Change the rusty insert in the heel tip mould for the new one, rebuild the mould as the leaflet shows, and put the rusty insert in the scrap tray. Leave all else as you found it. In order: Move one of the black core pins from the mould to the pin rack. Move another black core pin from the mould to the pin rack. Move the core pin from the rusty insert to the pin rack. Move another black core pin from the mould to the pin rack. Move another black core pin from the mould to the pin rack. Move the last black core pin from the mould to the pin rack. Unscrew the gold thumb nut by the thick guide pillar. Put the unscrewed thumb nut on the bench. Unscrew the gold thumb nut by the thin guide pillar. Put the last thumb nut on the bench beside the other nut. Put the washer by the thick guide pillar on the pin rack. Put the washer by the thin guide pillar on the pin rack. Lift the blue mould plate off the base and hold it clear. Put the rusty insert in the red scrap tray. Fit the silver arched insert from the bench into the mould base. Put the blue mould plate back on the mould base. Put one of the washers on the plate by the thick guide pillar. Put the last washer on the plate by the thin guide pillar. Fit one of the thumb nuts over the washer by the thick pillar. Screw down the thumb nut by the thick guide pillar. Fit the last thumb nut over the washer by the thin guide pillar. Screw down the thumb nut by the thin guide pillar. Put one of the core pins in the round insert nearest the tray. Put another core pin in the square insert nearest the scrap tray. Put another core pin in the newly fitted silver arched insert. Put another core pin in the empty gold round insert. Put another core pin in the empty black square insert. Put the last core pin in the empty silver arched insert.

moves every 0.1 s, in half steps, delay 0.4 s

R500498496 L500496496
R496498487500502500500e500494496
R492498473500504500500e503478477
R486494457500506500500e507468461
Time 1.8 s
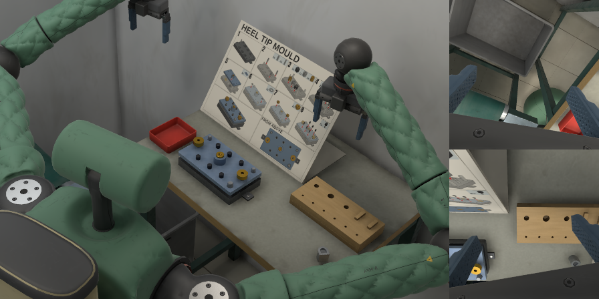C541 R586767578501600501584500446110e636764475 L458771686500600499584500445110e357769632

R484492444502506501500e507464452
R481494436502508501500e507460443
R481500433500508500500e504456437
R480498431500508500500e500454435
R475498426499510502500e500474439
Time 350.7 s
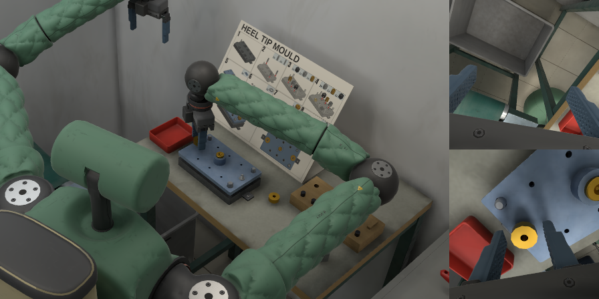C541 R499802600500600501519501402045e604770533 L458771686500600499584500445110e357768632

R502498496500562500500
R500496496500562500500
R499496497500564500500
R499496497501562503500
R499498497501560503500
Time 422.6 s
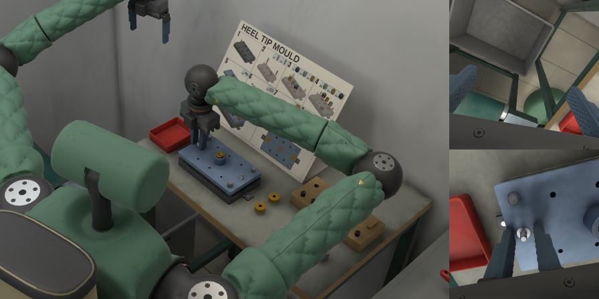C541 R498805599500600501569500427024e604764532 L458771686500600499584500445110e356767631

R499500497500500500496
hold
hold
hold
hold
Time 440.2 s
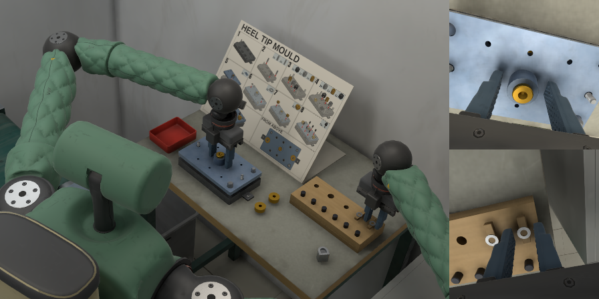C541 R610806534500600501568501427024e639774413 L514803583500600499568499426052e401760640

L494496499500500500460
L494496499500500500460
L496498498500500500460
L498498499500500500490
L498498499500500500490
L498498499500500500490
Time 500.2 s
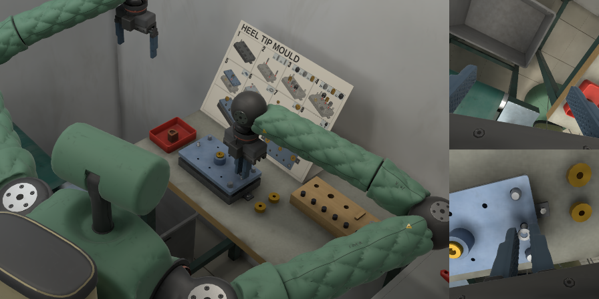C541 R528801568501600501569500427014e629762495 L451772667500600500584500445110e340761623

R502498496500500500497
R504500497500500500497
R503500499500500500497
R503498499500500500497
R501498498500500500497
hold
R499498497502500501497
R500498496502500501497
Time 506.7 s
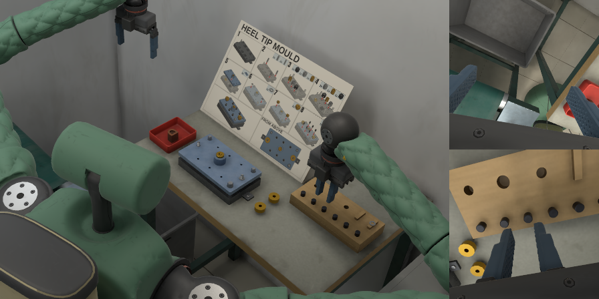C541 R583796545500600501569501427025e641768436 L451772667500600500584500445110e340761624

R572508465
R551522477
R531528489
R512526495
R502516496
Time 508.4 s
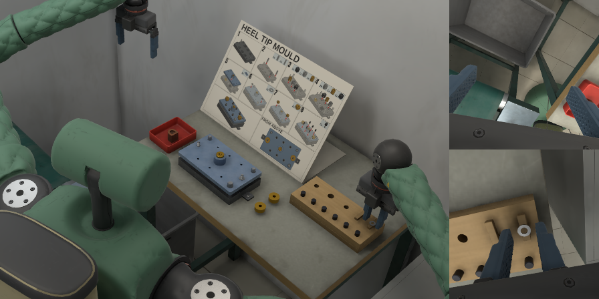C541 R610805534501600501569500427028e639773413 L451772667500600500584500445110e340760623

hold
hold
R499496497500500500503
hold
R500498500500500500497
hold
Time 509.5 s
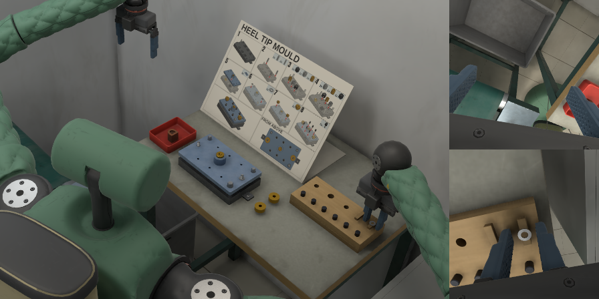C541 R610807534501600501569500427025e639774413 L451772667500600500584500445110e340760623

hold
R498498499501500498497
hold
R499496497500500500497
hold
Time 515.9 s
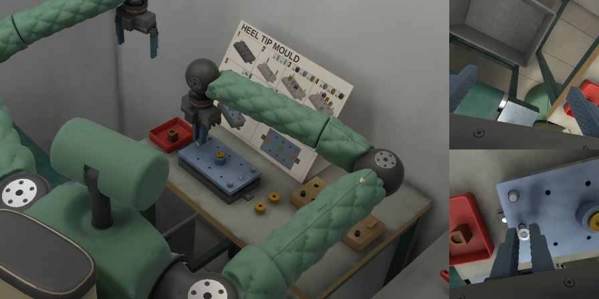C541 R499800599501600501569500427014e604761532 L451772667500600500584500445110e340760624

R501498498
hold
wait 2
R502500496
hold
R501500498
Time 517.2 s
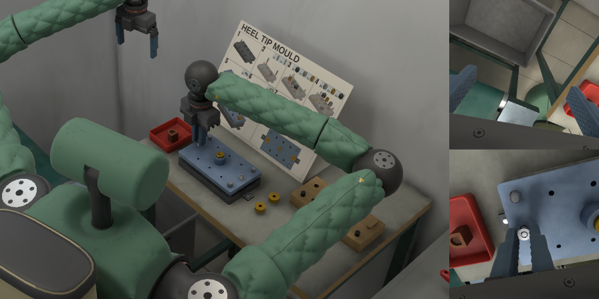C541 R499802600501600501569500427014e604762532 L451772667500600500584500445110e340760624

R499504497
R499504497
R501504498
R501502498
hold
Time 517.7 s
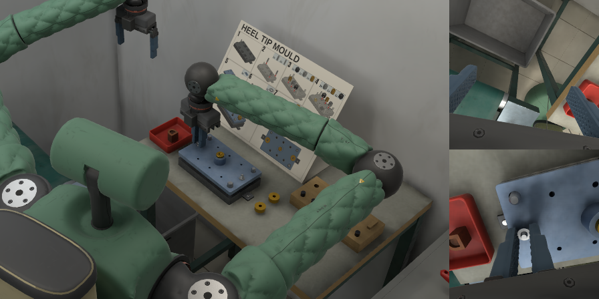C541 R499803600501600501569500427014e604763532 L451772667500600500584500445110e340760624

hold
hold
R502498496500502500514
R502498496500502500511
hold
R499496497
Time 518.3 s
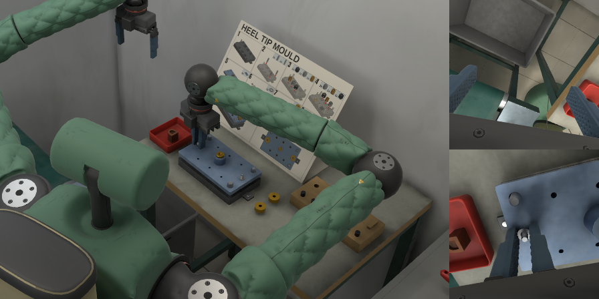C541 R499805600501600501569500427014e604764533 L451772667500600500584500445110e340760624

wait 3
R501490498
R501482498
R499466497
R504456493500498500521
R522452480
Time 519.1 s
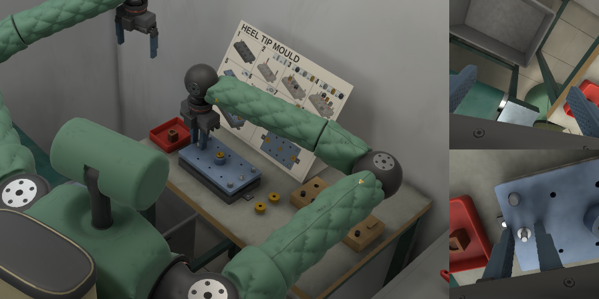C541 R499805600501600501568500427025e604764532 L451772667500600500584500445110e340760624

R545460465
R564474450
R570490444
R573496443e554510431
R573498441
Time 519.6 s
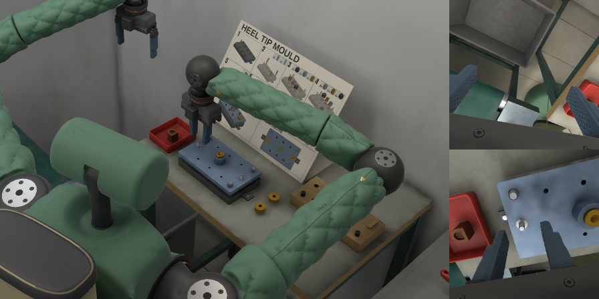C541 R501795597501600501569500427046e608759528 L451772667500600500584500445110e340760624

R573500441
R575502442500500500500
R574498444
R574496444e542510416
R573494441
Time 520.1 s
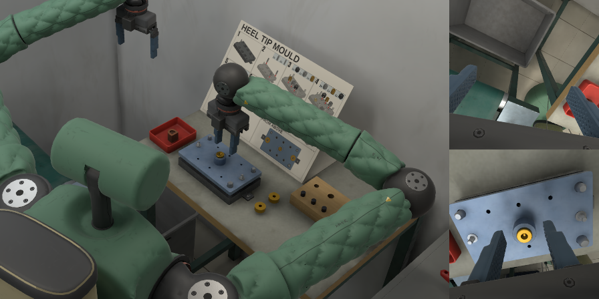C541 R518793585501600501569500427046e619760513 L451772667500600500584500445110e340760624

R573496439
R566508442
R559528447
R536552465e518532448
R512566486
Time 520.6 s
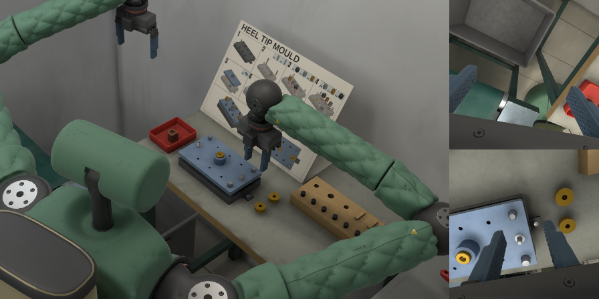C541 R540793568500600501569501427046e634763484 L451772667500600500584500445110e340761624

R500564500
R501552503
R501534498
R500520496
R500510496
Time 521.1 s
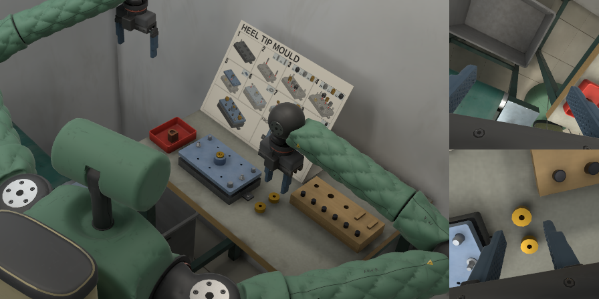C541 R550805559501600501569500427046e638771472 L451772667500600500584500445110e340760623

hold
hold
hold
hold
R500504500500500500493 Le512510506
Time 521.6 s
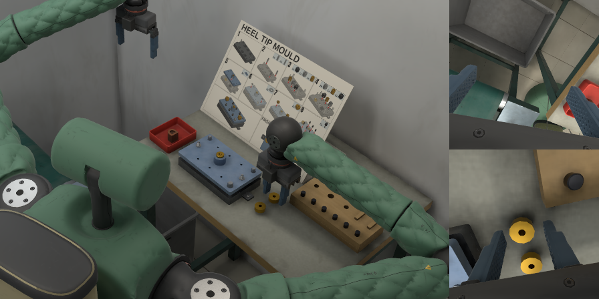C541 R550813560501600501569500427046e638774471 L451772667500600500584500445110e340760623

R499512502500500500460
R499510502500500500460
R500500500502500501470
hold
hold
hold
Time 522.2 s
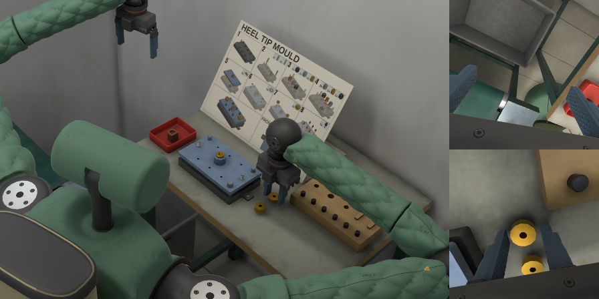C541 R550814560501600501569500427029e638776472 L451773667500600500584500445110e340761624

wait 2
R501496498
R501490498
R501480498
R501470498
R501460498
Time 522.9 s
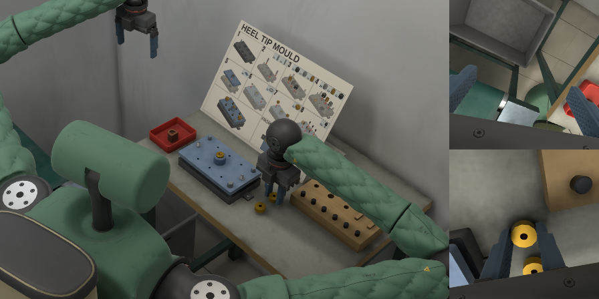C541 R550814560500600501569501427029e638776472 L451772667500600500584500445110e340761624

R499450497
R502438496
R499430497498500499500
R474444507e488468541
R444466520 Le511502506
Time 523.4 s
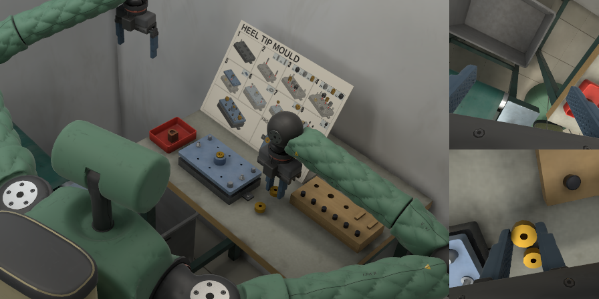C541 R550807561500600501569501427029e638773472 L451772667500600500584500445110e340761624

R432484523e475484575
R435494520
R446496517
R452508513
R463510510
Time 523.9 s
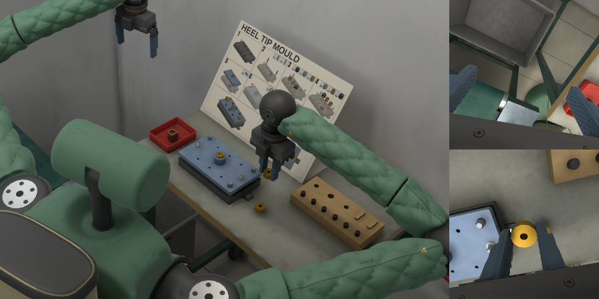C541 R540796564501600500569499427029e634765484 L451773667500600500584500445110e340761623

R472512506
R484510501
R494506499
R499502497
hold
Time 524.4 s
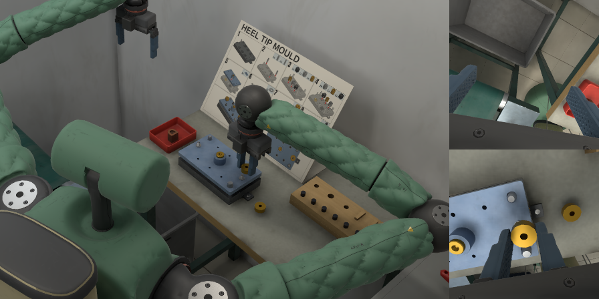C541 R529797568501600500569500427029e629765496 L451772667500600500584500445110e340761624

hold
hold
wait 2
R500500496
hold
R499500497
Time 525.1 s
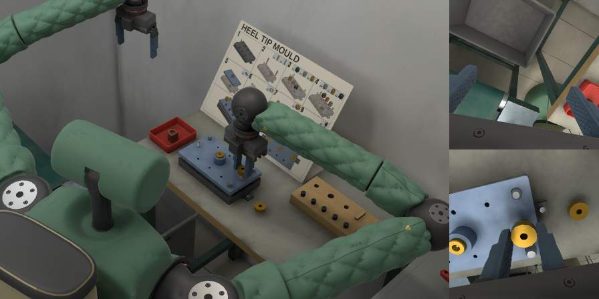C541 R528799568501600500569500427029e629765497 L451772667500600500584500445110e340761624

R501500498
R501502498
hold
R501500498
R501500498
R501502498
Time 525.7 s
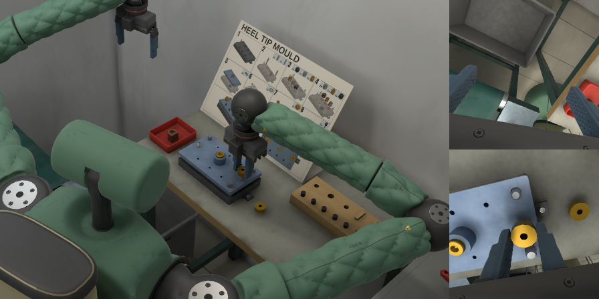C541 R528800568501600500569500427029e629766497 L451772667500600500584500445110e340761624

R501502498
R501502498
hold
R501500498
R501498498500500500500
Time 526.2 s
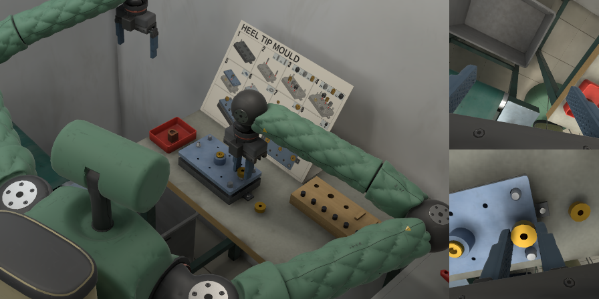C541 R528800568501600500569500427029e629767497 L451772667500600500584500445110e340761624

hold
hold
hold
hold
R501498498500500500505
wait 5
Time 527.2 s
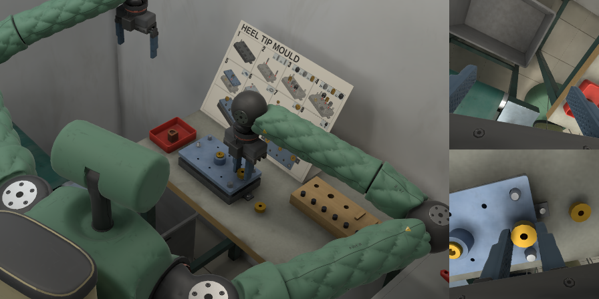C541 R528801568501600500569500427029e629767496 L451772667500600500584500445110e340761624

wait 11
R501498498500504500500
R501498498500516500500
R501498498500528500500
R501498498500532500500
R501498498500532500500
R501498498500532500500
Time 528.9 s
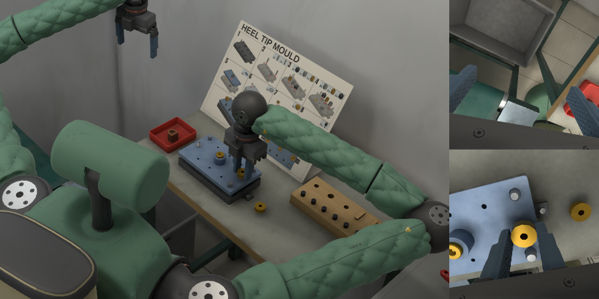C541 R528801568500600500565500424029e629767496 L451772667500600500584500445110e340761624

R501498498501534498500
R502498496501532498500
R502498496500532500500
R502498496500532500500
R501496498500532500500
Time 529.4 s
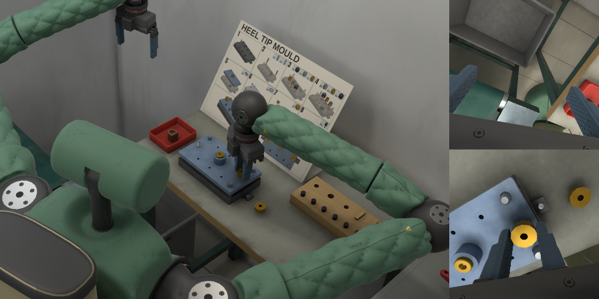C541 R528801568501600500541500409029e629765496 L451772667500600500584500445110e340761624

R501496498498532499500
R501496498498532499500
R501498498500532500500
R501498498500532500500
R501498498500530500500
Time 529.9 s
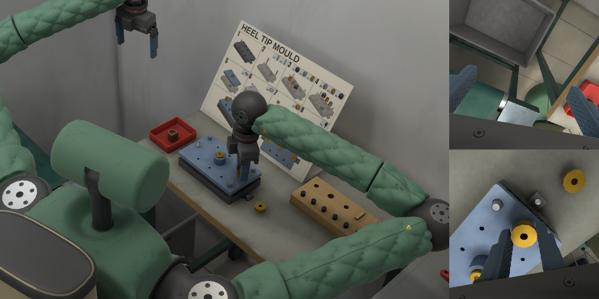C541 R528801568501600500512500401029e629764496 L451772667500600500584500445110e340761624

R501498498500530500500
R501498498500532500500
R501498498500528500500
hold
R501498498500504500500
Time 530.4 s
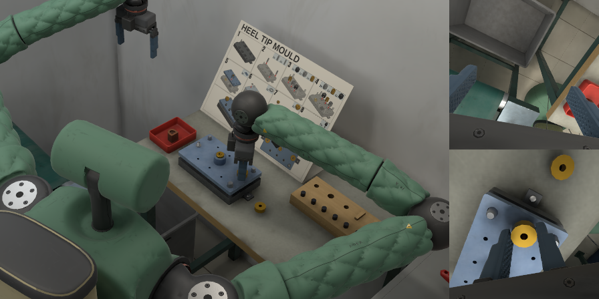C541 R528801568501600499484499401029e629763495 L451772667500600500584500445110e340761624

hold
hold
R501498498500512500500
R501498498501540498500
R501498498501564498500
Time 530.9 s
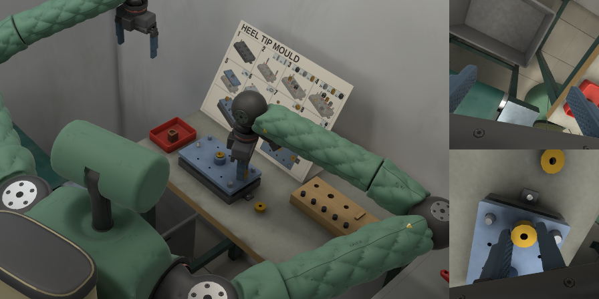C541 R528801568501600499471499404029e629763495 L451772667500600500584500445110e340761624

R501498498500576500500
R501498498500576500500
R501498498500576500500
R501498498500576500500
R501498498498576499500
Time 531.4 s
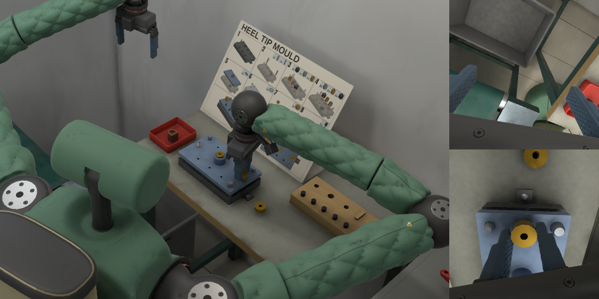C541 R528801568501600499436499423029e629761495 L451772667500600500584500445110e340761624

R501498498498576499500
R501498498501578498500
R502498496501576498500
R502498496501574498500
R503498499501576498500
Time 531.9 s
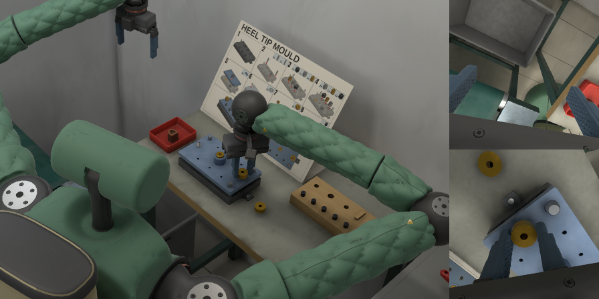C541 R529801568500600498401499483029e629757494 L451772667500600500584500445110e340761624

R503498499500576500500
R503498499498576499500
R503500499499576497500
R500500500501576498500
R500500500501578498500
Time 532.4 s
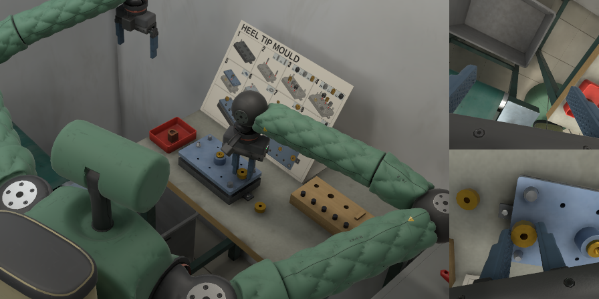C541 R529801568499600498414500551029e629754493 L451772667500600500584500445110e340761624

R501500498501576498500
R501500498500576500500
R501498498500576500500
R501498498500566500500
R501498498501536498500
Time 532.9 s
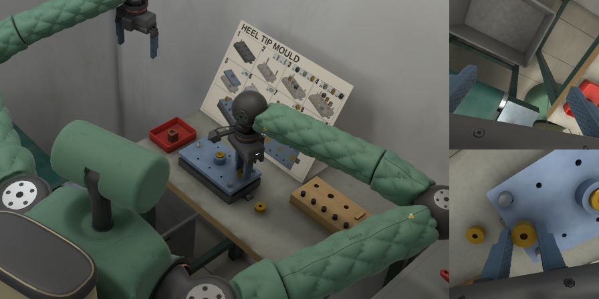C541 R528801568499600499468501595029e628750492 L451772667500600500584500445110e340761624

hold
R501498498500500500500
hold
R501498498500500500516
hold
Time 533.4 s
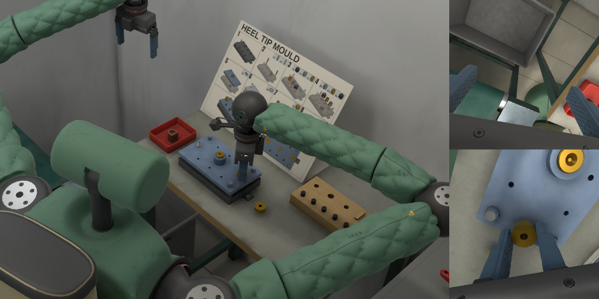C541 R528801568498600499512501599029e628747491 L451772667500600500584500445110e340761624

hold
hold
hold
hold
hold
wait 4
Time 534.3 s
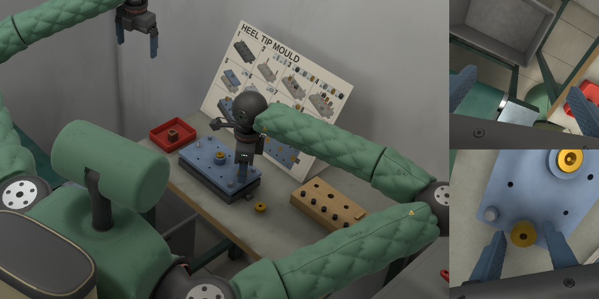C541 R528801568499600499512501599045e628747491 L451772667500600500584500445110e340761624

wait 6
R500498496500490500500
R500498496500466500500
R499498497502446501500
R499498497502438501500
R499498497500438500500
R499496497500438500500
R499498497500438500500
R502498496500436500500
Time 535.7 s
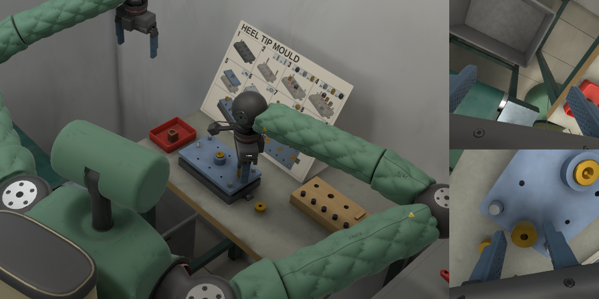C541 R528801568498600499479500598045e629750492 L451772667500600500584500445110e340761624

R502496496500438500500
R501498498500438500500
R499498497502436501500
R499498497502438501500
R501498498500438500500
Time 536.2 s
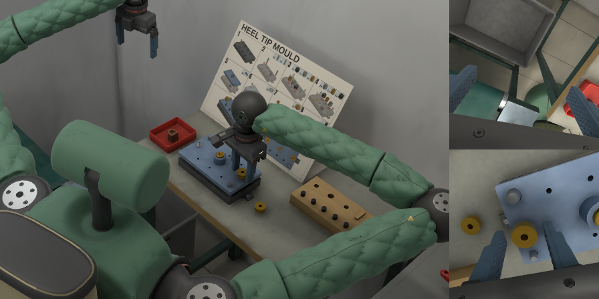C541 R529801568499600498429501570045e629755493 L451772667500600500584500445110e340761624

R501498498500438500500
R501496498500438500500
R501498498499438502500
R499498497499438502500
R499498497502438501500
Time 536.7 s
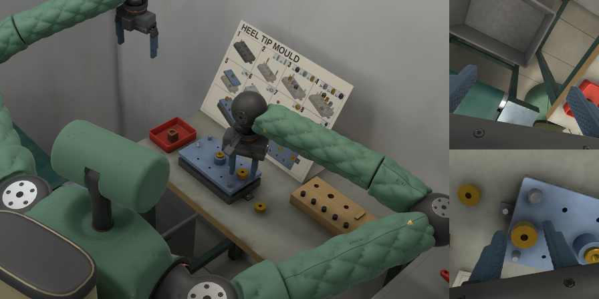C541 R529801568500600498402500519045e629760495 L451772667500600500584500445110e340761624

R499496497502436501500
R502498496500438500500
R502498496500438500500
R501498498500438500500
R501498498500436500500
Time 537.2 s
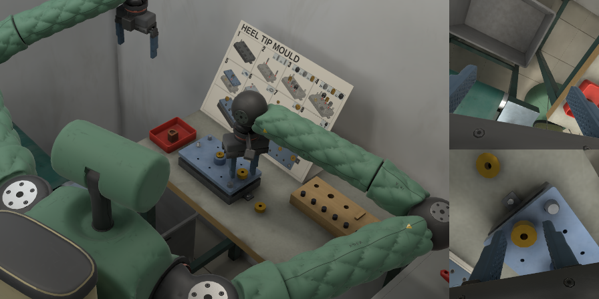C541 R528801568500600498408499462045e629764496 L451772667500600500584500445110e340761624

R499498497500436500500
R499498497502438501500
R501498498502438501500
R502498496500438500500
R500498496500446500500
